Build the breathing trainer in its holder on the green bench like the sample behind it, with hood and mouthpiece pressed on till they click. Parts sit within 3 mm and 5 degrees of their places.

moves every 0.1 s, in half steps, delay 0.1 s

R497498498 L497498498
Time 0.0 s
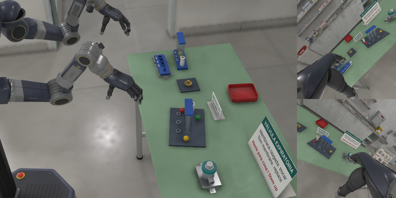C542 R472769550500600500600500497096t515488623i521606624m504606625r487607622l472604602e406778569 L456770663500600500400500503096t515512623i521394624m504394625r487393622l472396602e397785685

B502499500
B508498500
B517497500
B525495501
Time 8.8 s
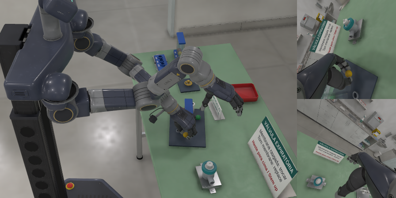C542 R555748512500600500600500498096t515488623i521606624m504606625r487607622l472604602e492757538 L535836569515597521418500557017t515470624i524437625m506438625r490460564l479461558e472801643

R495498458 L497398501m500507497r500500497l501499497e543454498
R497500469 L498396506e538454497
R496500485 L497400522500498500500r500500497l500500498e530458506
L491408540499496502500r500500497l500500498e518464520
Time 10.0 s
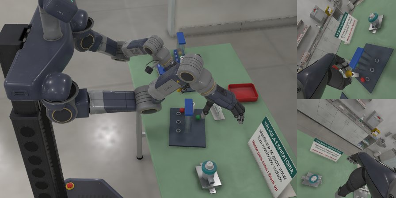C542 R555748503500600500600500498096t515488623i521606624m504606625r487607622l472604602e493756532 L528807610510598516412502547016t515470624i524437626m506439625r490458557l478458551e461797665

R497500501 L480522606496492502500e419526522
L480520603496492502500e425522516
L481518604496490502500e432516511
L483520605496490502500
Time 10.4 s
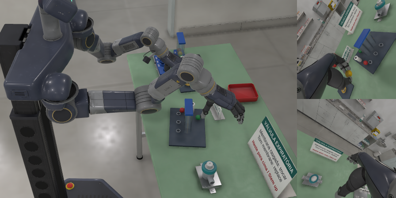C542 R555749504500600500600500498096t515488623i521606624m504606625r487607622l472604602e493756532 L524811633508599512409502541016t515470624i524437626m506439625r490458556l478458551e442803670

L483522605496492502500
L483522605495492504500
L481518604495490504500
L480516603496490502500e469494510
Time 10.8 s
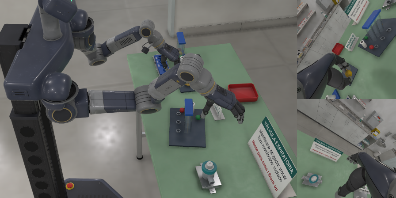C542 R555749504500600500600500498096t515488623i521606624m504606625r487607622l472604602e493756532 L520816656505600509406501535016t515470624i524437626m506439625r490458556l478458551e430806670

L480516603496490502500e471490514
L480518603496490502500e478488514
L480520603496492502500
L481520604496492502500
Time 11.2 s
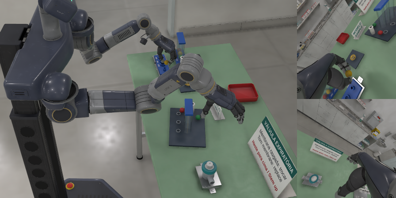C542 R555749504500600500600500498096t515488623i521606624m504606625r487607622l472604602e493756532 L516821679503600505404501528016t515470624i524437626m506439625r490458556l478458551e423804672

L483520602496490502500
L482522600496490502500
L482526590496492502500
L484532576497494501500e503482517
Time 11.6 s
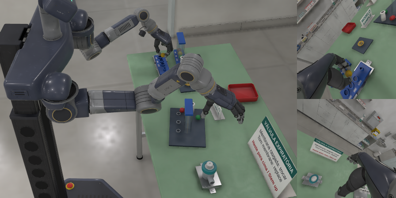C542 R555749504500600500600500498096t515488623i521606624m504606625r487607622l472604602e493756532 L512826701500600501402500521016t515470624i524437626m506439625r490458556l478458551e422801676

L490534546500496500500
L492532519i498509497r500499499
L496520502
hold
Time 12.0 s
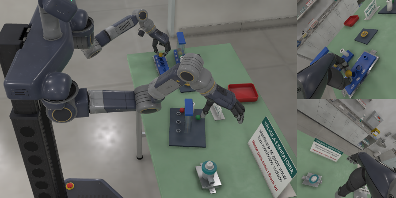C542 R555749504500600500600500498096t515488623i521606624m504606625r487607622l472604602e493756532 L510833710500600500402500519016t515470624i524438625m506439625r490457556l478458551e422799677

hold
L498498496
L498500496
L502510494
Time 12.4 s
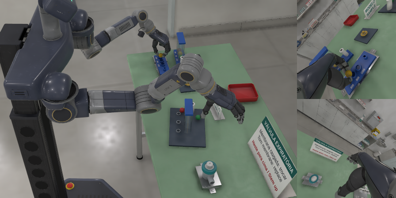C542 R555749504500600500600500498096t515488623i521606624m504606625r487607622l472604602e493756532 L510834710500600501402500519016t515470624i524438625m506439625r490457556l478458551e422800677

L505520493t501490497i499506498m500504498
L503522492t500496499i500502499m500502499
L499518494t500501500i500499500m500499500
L498510499500500500500t500502500i500498500m500498500
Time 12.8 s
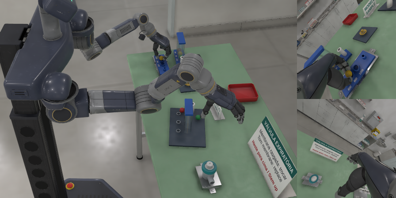C542 R555749504500600500600500498096t515488623i521606624m504606625r487607622l472604602e493756532 L511837709500600501402500519017t515470624i524437625m506439625r490457556l478458551e423801676

L500504500t500503500i500497500m500497500
Lt500504500i500496500m500496500
Lt500509500i500490500m500489500r500502504l500501501
L497498498t500507500l500502505
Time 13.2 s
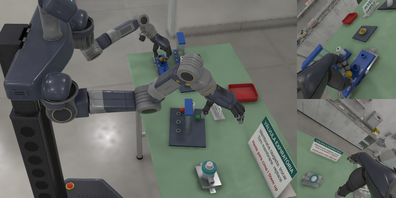C542 R555749504500600500600500498096t515488623i521606624m504606625r487607622l472604602e493756532 L511839709500600500402500519026t515475624i524433625m506434625r490457556l478458551e423802675

Lr500502507l500501504
Ll500501502
Lr500500504l500500502
Lr500500502
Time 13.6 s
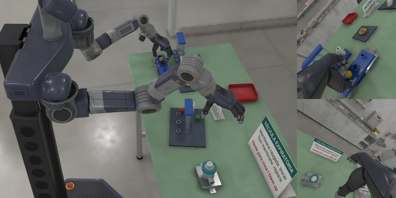C542 R555749504500600500600500498096t515488623i521606624m504606625r487607622l472604602e493756532 L511839709500600500402500519040t515481624i524425625m506426625r490460563l478460555e423802675

L498498496r500500502
Lr500500502l501500502
hold
hold
L499478497l500500501
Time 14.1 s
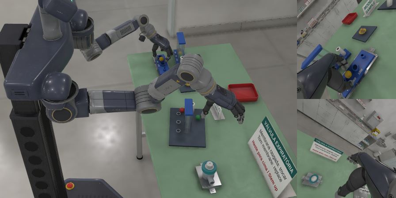C542 R555749504500600500600500498096t515488623i521606624m504606625r487607622l472604602e493756532 L511839709500600500402500519040t515481624i524425625m506426625r490460566l479460558e423802675

L501456491
L508442471500504500500l500501501
L515442447500506500500e505490511
L525462422500510500500e509500501
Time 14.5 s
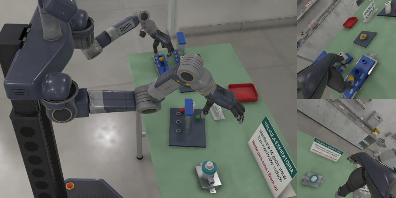C542 R555749504500600500600500498096t515488623i521606624m504606625r487607622l472604602e493756532 L513830705500600500402500520040t515481624i524425625m506426625r490460566l479461559e423800676

L529484406500512500500e514510490
L532494398498512499500e517514485
L532496398498512499500
L532494398500514500500
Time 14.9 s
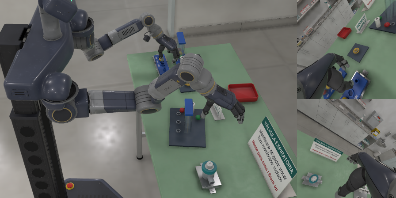C542 R555749504500600500600500498096t515488623i521606624m504606625r487607622l472604602e493756532 L520827685500600500404500529040t515481624i524425625m506426625r490460566l479461560e425802675

L532492401500514500500
L534494402500512500500
L535496400500512500500e538498495
L535496400498512499500e541494497
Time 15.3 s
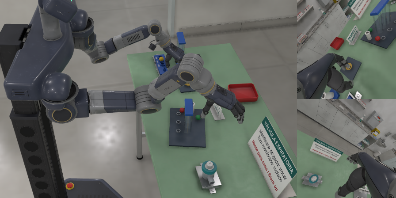C542 R555749504500600500600500498096t515488623i521606624m504606625r487607622l472604602e493756532 L526826666500600501407500537040t515481624i524425625m506426625r490460566l479461560e432804672

L535494405498512499500
L533494404500512500500
L531494402500512500500
L531494400498514499500
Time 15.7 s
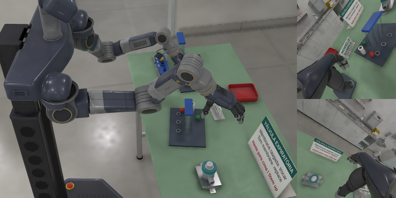C542 R555749504500600500600500498096t515488623i521606624m504606625r487607622l472604602e493756532 L535825642499600500411499546040t515481624i524425625m506426625r490460566l479461560e442803671

L531494400498512499500e555486484
L528496407500512500500
L526496421501510498500
L519498440499508497500
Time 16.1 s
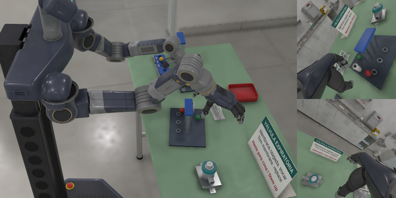C542 R555749504500600500600500498096t515488623i521606624m504606625r487607622l472604602e493756532 L542824621499600500416499555040t515481624i524425625m506426625r490460566l479461560e454800667

L513498460498506499500
L505498479
hold
hold
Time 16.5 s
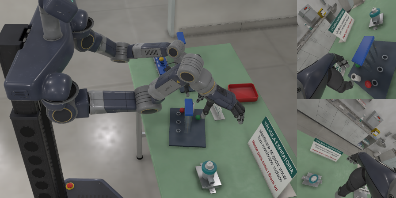C542 R555749504500600500600500498096t515488623i521606624m504606625r487607622l472604602e493756532 L545824614500600500418500557040t515481624i524425625m506426625r490460566l479461560e460798664

L497498501
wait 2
L499516502
L498534503501500498500
L497544505
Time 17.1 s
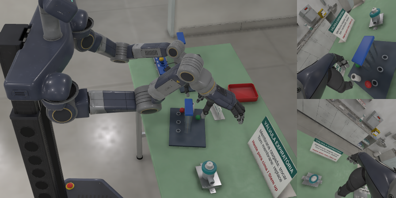C542 R555749504500600500600500498096t515488623i521606624m504606625r487607622l472604602e493756532 L545824614500600500418500557040t515481624i524425625m506426625r490460566l479461560e459799664

L499546504t500496500i500504500m501504500
L501542503t500495500i500505500e491508496
L497534501t500495500i500505500m500505500
L497520501t500496500i500505500m500505500
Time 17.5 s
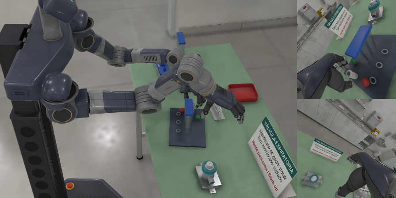C542 R555749504500600500600500498096t515488623i521606624m504606625r487607622l472604602e493756532 L545835615500600500418500557034t515478624i524428625m507429625r490460566l479461560e456802662

L498508499t500496500i500505500m500505500
Lt500496500i500505500m500505500
Lt500496500i500505500m500505500
Lt500496500i500505500m500505500
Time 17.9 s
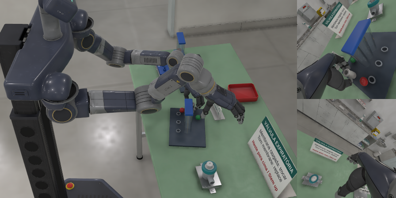C542 R555749504500600500600500498096t515488623i521606624m504606625r487607622l472604602e493756533 L545838615500600500418500557023t515473624i524435625m506435625r490460566l479461560e455803662

Lt500496500i500505500m500505500
L496496499t500501500i500501500m500505500
L497480501t500501500m500505500
L495462507m500505500
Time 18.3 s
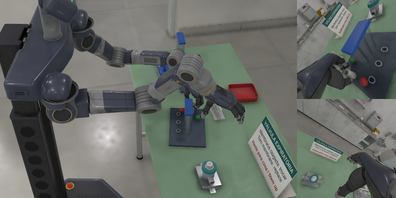C542 R555749504500600500600500498096t515488623i521606624m504606625r487607622l472604602e493756533 L545838615500600500418500557016t515471625i524438626m506441625r490460566l479461560e455803662

L488446524500498500500m500505500
L479442544t500494499i499503499m500501499
L472458565500496500500t501490498i499505499m500502498r500500497l501499498
L465476583500496500500t501490498i499506499l501500497e459498530
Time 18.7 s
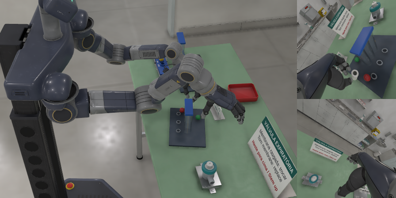C542 R555749504500600500600500498096t515488623i521606624m504606625r487607622l472604602e493756533 L544829619500600500418500557014t515472625i524438626m507446626r490460566l479461560e454801665

L462488593500496500500t500499501i500502501m500502501r500500501l500500501
L461494595500496500500t499499501i501503500m500503501
L461496592500494500500t499499501i501504500l500500502
L461496592t500495500i500505500
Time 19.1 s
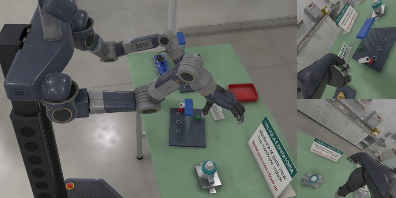C542 R555749504500600500600500498096t515488623i521606624m504606625r487607622l472604602e493756532 L535825640501600500416501554003t515464624i523444625m507448625r490460566l479461559e444802670

L459496594502496501500t500495500i500504500e460494519
L461496592502494501500t500495500e462492520
L461494592500494500500t500496498i499502499m500502499
L462494593500496500500t501491497i499505499m499505498r500500497l500500498
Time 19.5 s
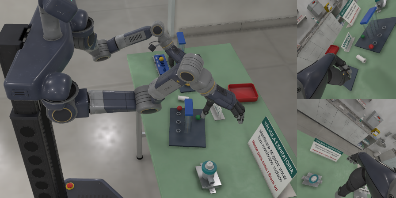C542 R555749504500600500600500498096t515488623i521606624m504606625r487607622l472604602e493756532 L527824661501600500413501550000t515460625i524449625m507449625r490460566l479461560e434802674

L463496591500496500500t501486495i498507498m499507497l501500497
L464498587500496500500t501486495i498507497r500500497
L467504579502496501500r500500497l501499497e481484516
L472514568502496501500r500500497
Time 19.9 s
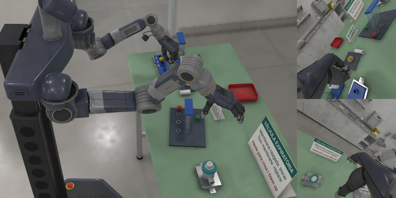C542 R555749504500600500600500498096t515488623i521606624m504606625r487607622l472604602e493756532 L519824681501600500412501547000t515457624i523450625m506451625r490460563l479461557e428801676

L481524541r500500497l500500498
L491528516500498500500r500500497l500500498
L497518501l500500498
Lr500499497l500499498
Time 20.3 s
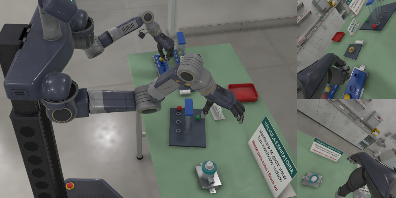C542 R555748504500600500600500498096t515488623i521606624m504606625r487607622l472604602e493756532 L515828691501600500411501546000t515457624i523450625m506451625r491460560l479460554e425800677

Ll500499498
Lr499499498
L498496499
L497480498502506497500t501497498i500499500m500497499r500500501l500500501
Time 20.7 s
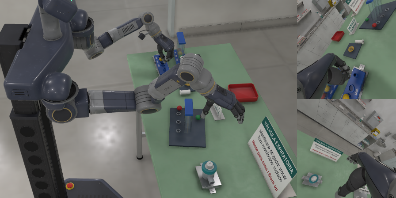C542 R555749504500600500600500498096t515488623i521606624m504606625r487607622l472604602e493756532 L515829691501600500411501545000t515457624i523450625m506451625r490459557l479459552e425800677

L496458495506512492500t500514501i501487502m500485501r500501504l501501505
L498438492508516488500t500525501i501478501m501474501r500501508l500501504
L502428487510520485500t500525501m500477501
L508426479511524484500i500485499r500500504l500500502e506478519
